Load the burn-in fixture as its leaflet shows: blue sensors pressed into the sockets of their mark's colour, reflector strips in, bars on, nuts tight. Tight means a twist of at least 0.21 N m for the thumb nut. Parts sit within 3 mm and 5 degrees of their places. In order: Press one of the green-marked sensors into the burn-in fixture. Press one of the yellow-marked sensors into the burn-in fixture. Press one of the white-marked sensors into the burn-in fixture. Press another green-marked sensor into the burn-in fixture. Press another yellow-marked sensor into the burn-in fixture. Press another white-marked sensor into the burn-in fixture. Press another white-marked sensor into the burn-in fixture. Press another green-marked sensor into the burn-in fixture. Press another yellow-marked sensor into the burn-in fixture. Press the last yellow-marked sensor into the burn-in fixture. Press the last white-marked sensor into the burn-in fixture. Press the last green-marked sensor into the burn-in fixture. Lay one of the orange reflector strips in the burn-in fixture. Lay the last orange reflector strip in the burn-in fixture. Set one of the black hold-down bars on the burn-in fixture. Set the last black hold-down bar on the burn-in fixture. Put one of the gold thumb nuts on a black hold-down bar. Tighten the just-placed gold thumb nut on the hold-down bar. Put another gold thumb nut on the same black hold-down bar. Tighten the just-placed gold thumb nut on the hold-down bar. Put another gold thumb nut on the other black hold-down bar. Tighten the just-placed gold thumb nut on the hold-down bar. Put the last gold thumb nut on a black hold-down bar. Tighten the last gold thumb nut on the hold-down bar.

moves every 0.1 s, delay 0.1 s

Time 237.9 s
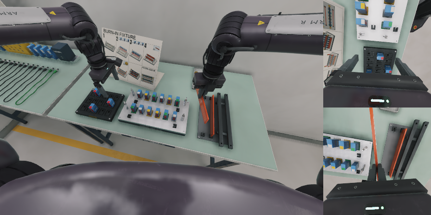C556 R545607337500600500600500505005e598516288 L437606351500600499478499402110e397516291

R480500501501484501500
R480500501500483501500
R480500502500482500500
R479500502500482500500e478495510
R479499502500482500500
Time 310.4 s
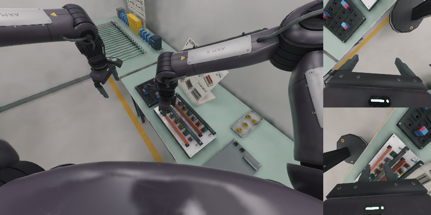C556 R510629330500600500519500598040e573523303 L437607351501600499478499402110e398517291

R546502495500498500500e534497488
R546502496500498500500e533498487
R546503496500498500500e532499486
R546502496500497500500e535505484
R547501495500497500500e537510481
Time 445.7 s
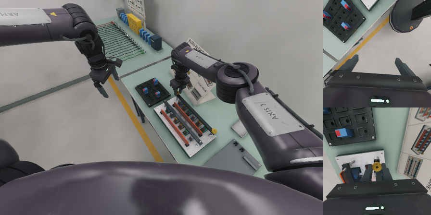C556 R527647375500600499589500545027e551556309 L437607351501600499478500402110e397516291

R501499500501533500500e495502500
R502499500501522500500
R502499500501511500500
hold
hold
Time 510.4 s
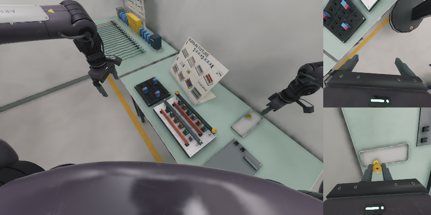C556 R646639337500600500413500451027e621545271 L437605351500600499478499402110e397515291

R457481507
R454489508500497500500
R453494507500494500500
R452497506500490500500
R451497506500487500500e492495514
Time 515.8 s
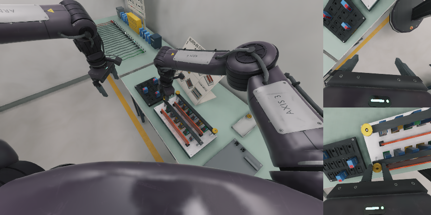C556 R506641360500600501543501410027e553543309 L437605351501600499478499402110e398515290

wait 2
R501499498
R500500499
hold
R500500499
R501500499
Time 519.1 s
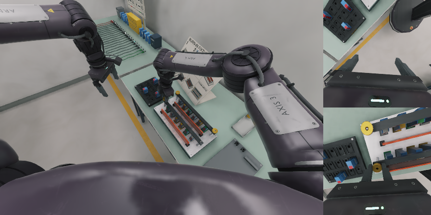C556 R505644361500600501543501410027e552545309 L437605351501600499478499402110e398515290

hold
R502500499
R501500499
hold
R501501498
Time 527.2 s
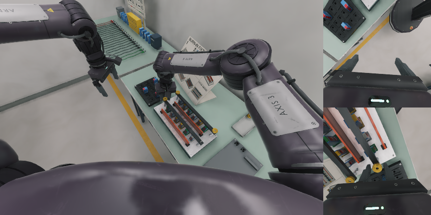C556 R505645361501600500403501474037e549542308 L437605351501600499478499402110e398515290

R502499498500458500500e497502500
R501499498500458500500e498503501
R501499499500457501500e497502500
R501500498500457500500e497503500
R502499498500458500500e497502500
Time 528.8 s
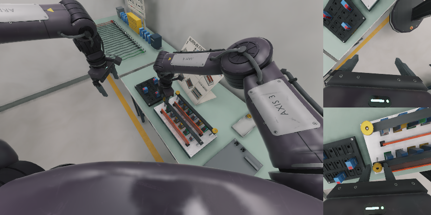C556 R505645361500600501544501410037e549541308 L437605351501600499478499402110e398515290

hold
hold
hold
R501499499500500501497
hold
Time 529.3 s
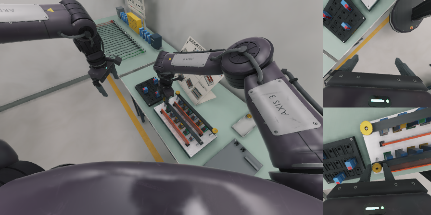C556 R505645361500600501544500410031e550541308 L437605351501600499478499402110e398515290

R502499498500500500497
hold
R501499498500500500497
hold
R501500498500501500500
R501500498500508500500
R501500498500517500500
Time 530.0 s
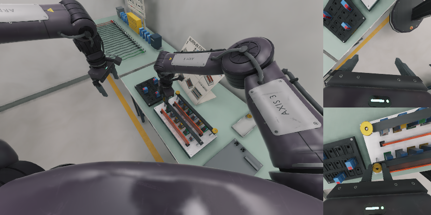C556 R505645361500600500543501410027e550541308 L437605351501600499478499402110e398515290

R501500498500529500500
R501500498500539500500
R501500499500542500500
R500499499500543500500
R500499499501543500500
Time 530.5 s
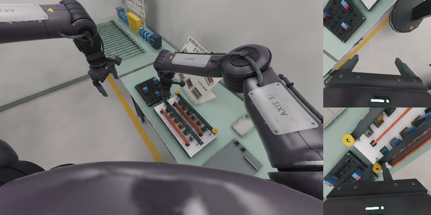C556 R505645361500600500487500401027e551545309 L437605351501600499478499402110e398515290

R500499499501543500500
R501499499500542501500
R501499499500543501500
R501499500501543500500e496504499
R501499500501543500500e494500501
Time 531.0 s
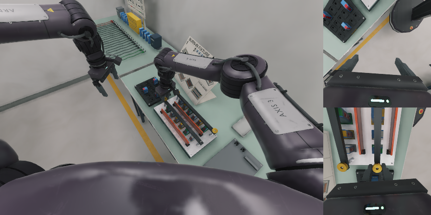C556 R505645361501600500414500450027e553551309 L437605351501600499478499402110e398515290

R501499500501542500500e495501500
R501499500500542500500e494501500
R501499500500543500500e494500500
R501499500501543500500e496501500
R502499500501543500500e497502500
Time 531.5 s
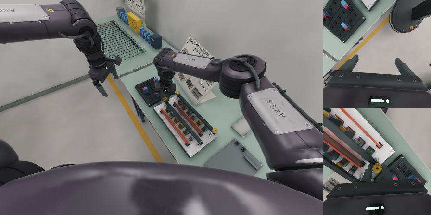C556 R505645361501600499402501521027e552551309 L437605351501600499478499402110e398515291

R502499500501543500500e497502500
R502499500501542499500e495501500
R502499500500542500500e496502500
R503499500500543500500e496502500
R503499500501543500500e496501500
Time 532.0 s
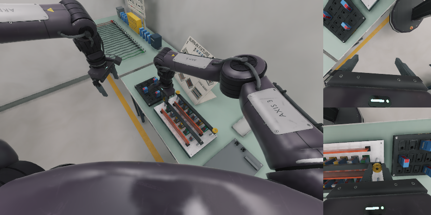C556 R505644361500600499448501586027e553551309 L437604351501600499478499402110e398515290

R503499499501543499500e496501500
R503500499500543500500e496500500
R503500499500543500500e496502500
R503500499500543499500e494502500
R503500499500543499500e494503500
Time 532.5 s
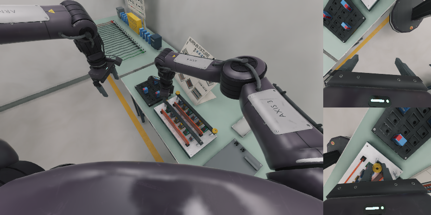C556 R505646361499600499528501596027e553552309 L437605351501600499478499402110e398515291

R503500498500542500500e497501500
R502500498500542500500e495500500
R502500498500543500500e495501500
R502500498500543500500e496503500
R502500498500541500500e496503500
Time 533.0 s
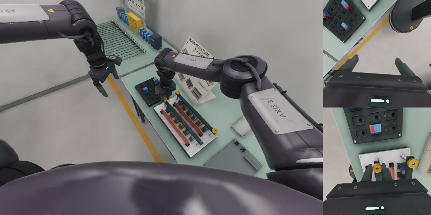C556 R505645361499600500590501545027e553551309 L437605351501600499478499402110e398515290

R502500498500533500500
R502500498500522500500
R502500498500511500500
hold
hold
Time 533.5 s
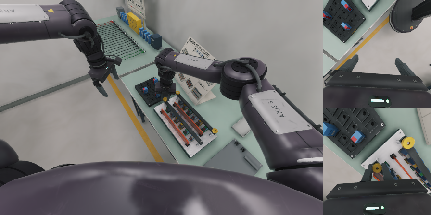C556 R505645361499600500600501493027e554553309 L437605351501600499478499402110e398515290

R501500498500500500510
hold
hold
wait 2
R501499498
R501499498500499500500
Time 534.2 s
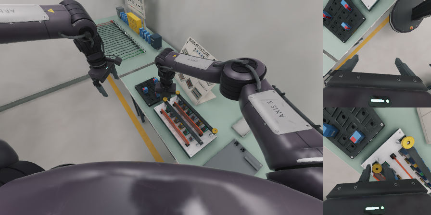C556 R505646361499600500600501493037e553553309 L437605351501600499478499402110e398515290

R501499498500492500500
R501498498500483500500
R502498498500471500500
R502499498501461500500
R501499498500458500500e492490500
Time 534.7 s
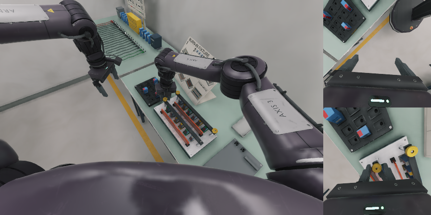C556 R506645361499600500596501527037e553551309 L437605351501600499478499402110e398515290

R501499498500458500500e491489500
R501498498500458500500e492492499
R501499498500457500500e493492500
R502500498500457500500e493492499 Le503500504
R502498498500458500500e493491500
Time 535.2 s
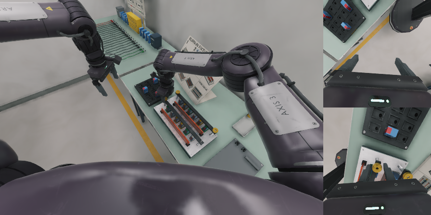C556 R506644361500600499546501589037e551544309 L437603351500600499478499402110e398514290

R501499499500458501500e492495499
R501501498500457500500e495503500
R502499499501457500500e496503500
R501499498500458500500e497503500 Le503501503
R501499499500458500500e496503501
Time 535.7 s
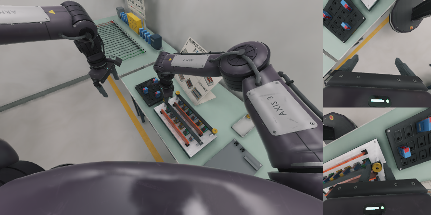C556 R506646361500600499466501594037e550544308 L437606351501600499478499402110e398516290

R501500497500457500500e497503500
R501497499500457500500e495501500
R502500498500457500500e496504500
R501500498500457500500e496503500
R501499499500458500500e495503500
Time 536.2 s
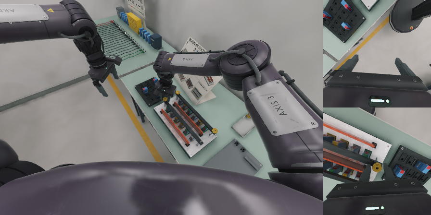C556 R505645361501600499408501539037e550542309 L437605351501600499478499402110e398515290

R500498499500458501500e497503500
R501499498500457501500e498502500
R502500497500457500500e497503500
R502499498501457500500e496502500
R501500498500458500500e496503500 Le503501503
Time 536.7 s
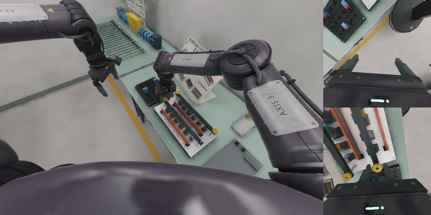C556 R505646361501600500409501459037e550543308 L437605351501600499478499402110e398516290

R501500499500458500500e494502499
R501499498500457500500e497502500
R501497499500457500500e498502501
R502500498500458500500e497503500
R501499498500458500500e497502500
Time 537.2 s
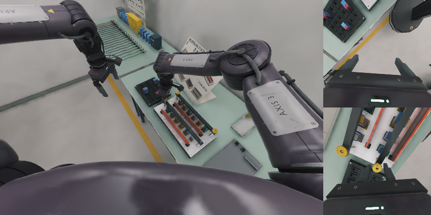C556 R505645361501600500468501405037e550542308 L437605351501600499478499402110e398515290

R501499499500457500500e497503501
R501499498500459500500e497503500
R501499499500467500500e497503501
R501500498500477500500
R502499498500489500500
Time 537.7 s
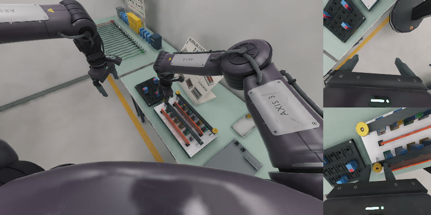C556 R505645361500600501538501408037e550542308 L437605351501600499478499402110e398516290

hold
R501499499
hold
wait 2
R501499498500500500497
hold
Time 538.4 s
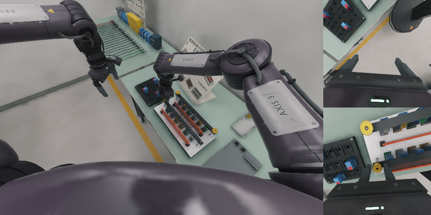C556 R505645361500600501544501410037e550542308 L437605351501600499478499402110e398515290

hold
R501499499500500501497
hold
R502499498500500500497
hold
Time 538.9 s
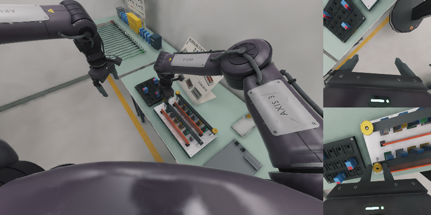C556 R505645361500600500544501410028e550542308 L437605351501600499478499402110e398515290

R501499499500500500497
hold
hold
R501499499500501500500
R501499499500508500500
R501499498501517500500
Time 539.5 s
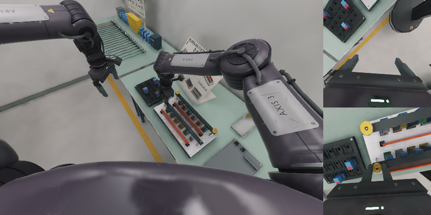C556 R505645361500600500543500410027e549542309 L437605351501600499478499402110e398515291

R500499498501529500500
R500499499500539500500
R500499499500542501500
R500499499501543501500
R501499499500543500500
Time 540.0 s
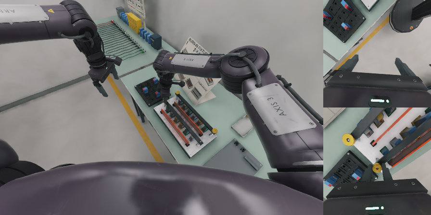C556 R505645361500600500487500401027e551546309 L437605351501600499478499402110e398515290

R501499499500543500500
R501499499501543500500
R501499500501543501500
R501499499500543501500e497505500
R501499499500543500500e494500500
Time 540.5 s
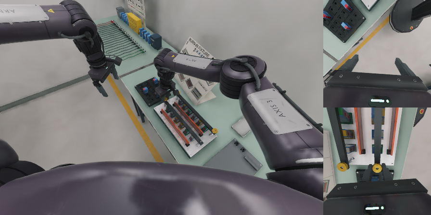C556 R505645361501600500419501442027e553552309 L437605351501600499478499402110e398515290

R501499499501543500500e495501501
R501499499501543500500e497501500
R502499499500543500500e495500500
R502499499500543500500e495501501
R502499499500543500500e496502500
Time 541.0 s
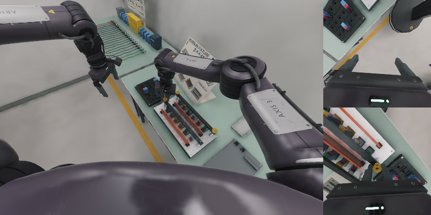C556 R505645361500600499402500521027e552551309 L437605351501600499478499402110e398515291

R502499499501542500500e496503501
R502499499501543499500e495501500
R502499499500543500500e495501501
R502499499500543500500e496501500
R502499499500543500500e495502500
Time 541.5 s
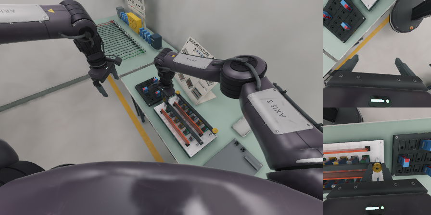C556 R505645361500600499449501586027e553551309 L437605351501600499478499402110e398515290

R502499499500542500500e495502500
R502499499500543500500e495500500
R502499498500543499500e494502500
R502499498500542499500e494501500
R502499498500543500500e497502500
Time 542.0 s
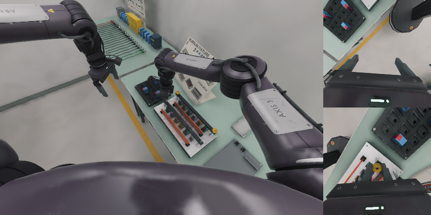C556 R505645361500600499528501596027e553551309 L437605351501600499478499402110e398515290

R502499498500543500500e496502500
R502499498500542500500e496502500
R502499498500543500500e496501500
R501499498500543500500e495500499
R501499498500541500500e495502499
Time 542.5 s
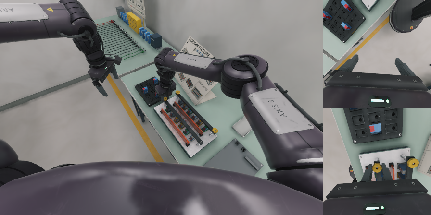C556 R505645361499600499590501544027e553551309 L437604351501600499478499402110e398515290

R501500498500533500500e495505499
R501500498500522500500
R501500498500511500500
hold
hold
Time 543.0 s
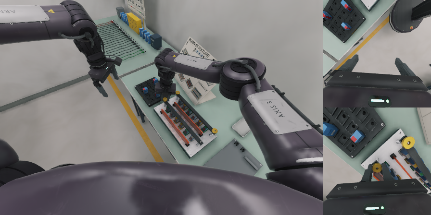C556 R505646361499600500600501493027e553553309 L437605351501600499478499402110e398515290

R501500498500500500510
hold
hold
hold
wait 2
R501498497500499500500
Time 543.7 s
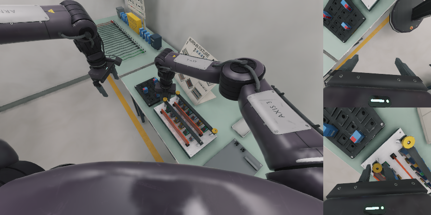C556 R505646361499600500600501493037e553553309 L437605351501600499478499402110e398515290

R501498498501492500500
R502499498501483500500
R502499498500471500500
R502499499500462500500
R501499499500458500500
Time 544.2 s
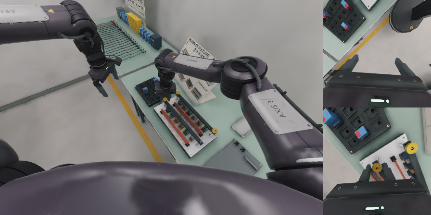C556 R505646361500600500598500519037e553551309 L437605351501600499478499402110e398515290

R501499499500457500500e491491500
R501499499500457500500e490489500
R502499498500457500500
R501499498500458500500
R501499498500458500500
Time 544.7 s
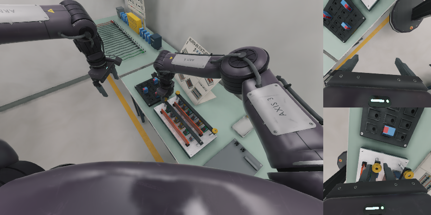C556 R506646361500600499553501585037e551546309 L437605351501600499478499402110e398515290

R501499498500457500500
R502499498500457500500e496500500
R502499498500458500500e498503501
R501499498500458501500e498503500
R501499499500457500500e496503501
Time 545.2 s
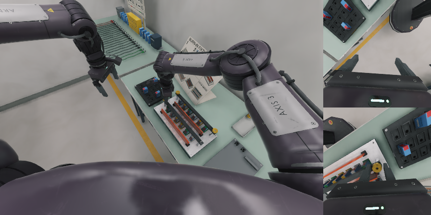C556 R505645361500600499474501596037e550542308 L437605351501600499478499402110e398515290

R501499498500458500500e495503500
R501499498500458500500e496502501
R501499498500457500500e497504501
R501500498500457500500e496503500
R501499499500457500500e496502501
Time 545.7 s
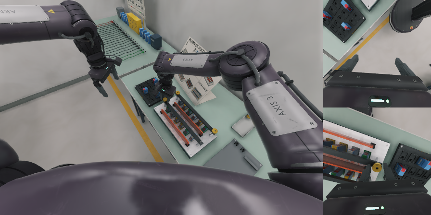C556 R505646361501600499411501546037e549543308 L437605351501600499478499402110e398515290

R501499499500457500500e497502501
R502499498500458500500e497503500
R502499498500458500500e498503501
R501499499500458501500e497502500
R501500498500457501500e498503500
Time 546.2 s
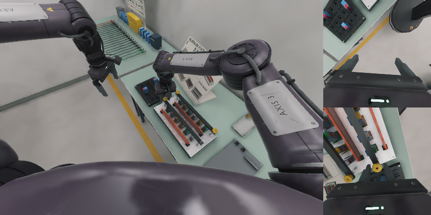C556 R505645361501600500406501467037e550542308 L437605351501600499478499402110e398515290

R501499498500457500500e496501500
R502499499500457500500e495501500
R501499498500457500500e496503500
R501499498500458500500e496503500
R502499499500457500500e497503500
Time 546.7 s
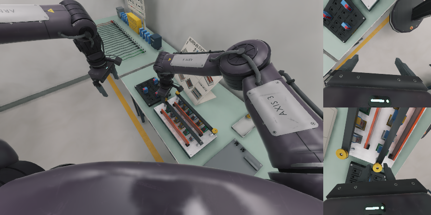C556 R505645361500600500461500408037e549542308 L437605351501600499478499402110e398515290

R502499499500457500500e498503501
R501499498500459500500
R501499498500468500500
R501499498500478501500
R501499498500488501500
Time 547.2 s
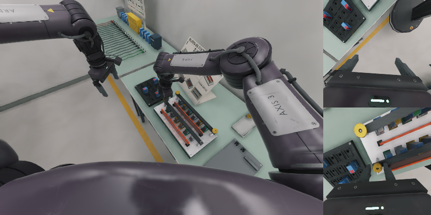C556 R505645361500600500534500406037e549541308 L437605351501600499478499402110e398515290

hold
hold
hold
R500499498500500500497
hold
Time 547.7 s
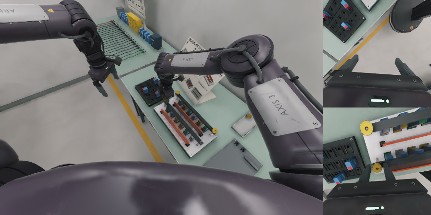C556 R505645361500600500544500410037e549540308 L437605351501600499478499402110e398515290

hold
hold
R501499498500501500497
hold
R501499499501500500497
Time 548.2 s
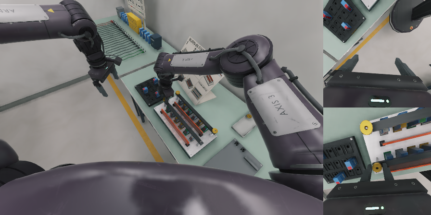C556 R505645360500600500544500410032e549540308 L437605351501600499478499402110e398515290

hold
R501499498500500500497
hold
R501499499500500500497
hold
R501499499500501500500
R501499498500508500500
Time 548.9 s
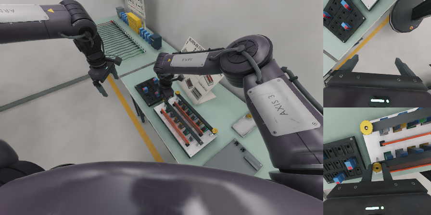C556 R505645361500600501544501410027e549540308 L437605351501600499478499402110e398515290

R501500498500517500500
R501500498500529500500
R501500498500539501500
R501500498500542501500
R501500498500542500500
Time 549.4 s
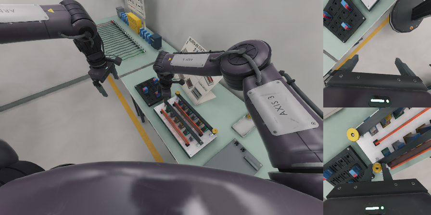C556 R505645361500600500503500400027e550543309 L437605351501600499478499402110e398515290

R501500498500543500500
R501500498500543500500
R501500498500542500500
R501500498500543500500
R501500498500543500500
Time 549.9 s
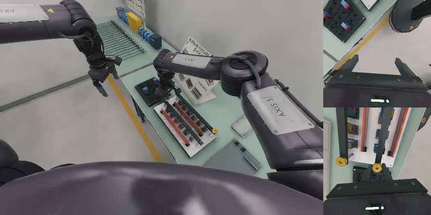C556 R505645361501600500429501430027e552549309 L437605351501600499478499402110e398515290

R501500498500543500500e496506499
R501500498501542500500e496502500
R501500498501542500500e496502501
R501500498500543500500e494501500
R501500498500543500500e495503499
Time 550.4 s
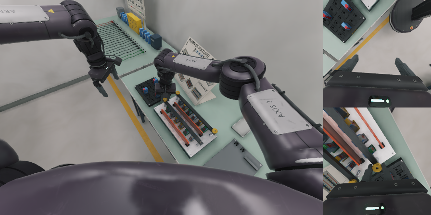C556 R505646361501600500400501504027e552552309 L437605351501600499478499402110e398515290

R501500498500543500500e495503499
R501500498500542500500e494502500
R501500498500542500500e495502500
R501500498500543500500e495501500
R501500498500543500500e496502499
